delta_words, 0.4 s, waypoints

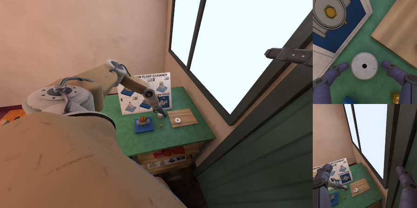R 271 75 167, 15 27 95, 97 16 -20, 126, tips 0 -74 146, 0 74 147. L 33 642 533, 25 93 28, 76 0 -65, 67, tips 0 42 146, 0 -41 147. Base. Head 49 45. Camera 669, 0 70 71, 100 0 0

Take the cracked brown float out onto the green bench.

R right 0 tipaway 0 L left 10 up 37 near 11t500500500i500500500 B500500500 E500500
